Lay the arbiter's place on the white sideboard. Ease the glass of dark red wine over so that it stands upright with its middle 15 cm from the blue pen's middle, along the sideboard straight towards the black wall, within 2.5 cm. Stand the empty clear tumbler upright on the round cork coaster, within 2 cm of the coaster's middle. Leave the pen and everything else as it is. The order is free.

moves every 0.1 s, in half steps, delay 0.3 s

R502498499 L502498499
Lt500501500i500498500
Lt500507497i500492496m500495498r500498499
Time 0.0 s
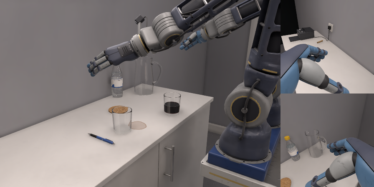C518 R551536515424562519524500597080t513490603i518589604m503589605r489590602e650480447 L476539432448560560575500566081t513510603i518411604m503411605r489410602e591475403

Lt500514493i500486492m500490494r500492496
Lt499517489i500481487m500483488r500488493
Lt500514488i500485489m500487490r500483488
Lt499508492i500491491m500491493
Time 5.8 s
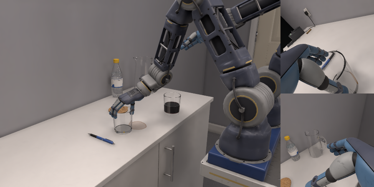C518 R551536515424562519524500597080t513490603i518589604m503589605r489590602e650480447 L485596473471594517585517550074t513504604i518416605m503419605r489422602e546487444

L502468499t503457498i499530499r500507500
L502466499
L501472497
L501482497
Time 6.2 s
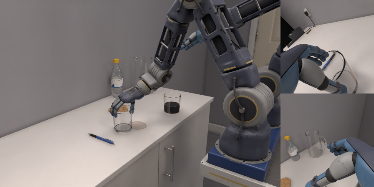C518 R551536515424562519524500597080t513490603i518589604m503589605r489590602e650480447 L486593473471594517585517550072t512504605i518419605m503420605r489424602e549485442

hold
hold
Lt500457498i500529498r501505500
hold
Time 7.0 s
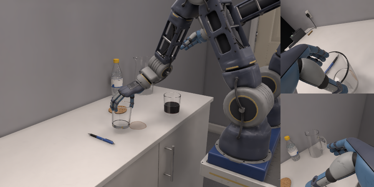C518 R551536515424562519524500597080t513490603i518589604m503589605r489590602e650480447 L485588473471594517585517550072t512504605i518420605m503420605r489426602e551483440

L491492562501522502500
L490490578502528499500
L490490589502530499500
L487492592501532502500
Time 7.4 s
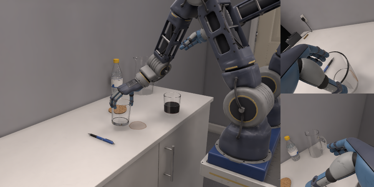C518 R551536515424562519524500597080t513490603i518589604m503589605r489590602e650480447 L484588480473594519589517543072t512504605i518420605m503420605r489425602e551484441

L487494592501532502500
L487496592500532500500
L488500590500532500500
L489502583501530502500
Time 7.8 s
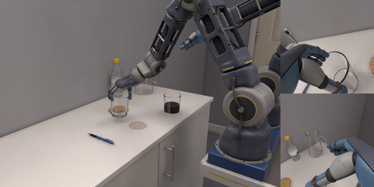C518 R551536515424562519524500597080t513490603i518589604m503589605r489590602e650480447 L482587499478594525596517522071t512504605i518420605m503420605r489425602e547487446

L490508569503524501500
L491514556502520499500
L494518537500514500500
L498520520
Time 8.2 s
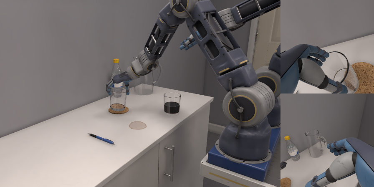C518 R551536515424562519524500597080t513490603i518589604m503589605r489590602e650480447 L479587519484594529599517499071t512504605i518420605m503420605r489425602e542493452

L500518506503502501500t500458498m502517499
L502516499
L501518497
hold
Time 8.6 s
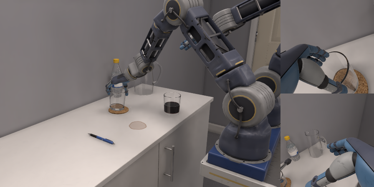C518 R551536515424562519524500597080t513490603i518589604m503589605r489590602e650480447 L477592529487594531598517489071t512504605i518420605m503420605r489425602e538498457

L504516498498500501500
Lt502455497i499528498m500514499r500507500
hold
L502496499500500500500
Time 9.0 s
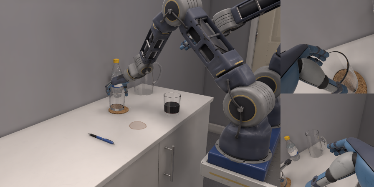C518 R551536515424562519524500597080t513490603i518589604m503589605r489590602e650480447 L477592529488594532598517488072t512504605i518420605m504420605r489425602e538498457

hold
hold
L501498497
hold
